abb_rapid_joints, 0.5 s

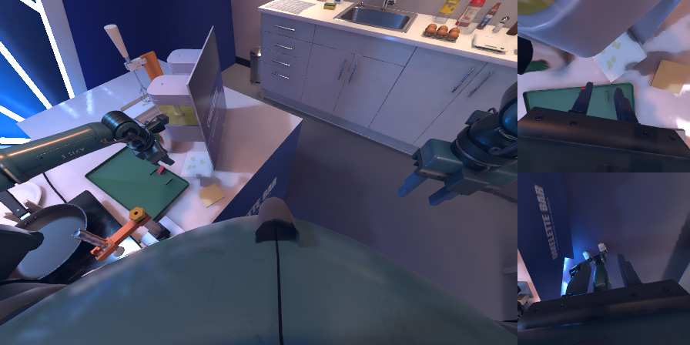R joints 52 78 -46 134 -91 100 68, 315 -307 293, 0 0 -100, -27 -96 0, 48. L joints 51 62 -69 94 -117 59 -15, 513 354 127, 35 -5 -94, -71 -67 -23, 39. Torso joints 493. Base. Head 4 54. Camera 103 5 631, 59 4 -81, 7 -100 0
T_ROB_R: MoveAbsJ [51.9,78.1,-46.1,133.7,-90.8,100.0,68.4], vmax, fine, tool0;
T_ROB_R: g_MoveTo 47.6;
T_ROB_L: MoveAbsJ [51.5,62.4,-69.4,94.0,-117.4,58.5,-14.7], vmax, fine, tool0;
T_ROB_L: g_MoveTo 38.9;
Set_torso [493.3];
Set_base [0.0,0.0,0.0];
Set_head [3.9,54.0];

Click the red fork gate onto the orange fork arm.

T_ROB_L: MoveAbsJ [47.9,65.7,-67.7,85.9,-106.1,55.1,-18.1], vmax, fine, tool0;
Set_base [-0.1,0.1,0.0];
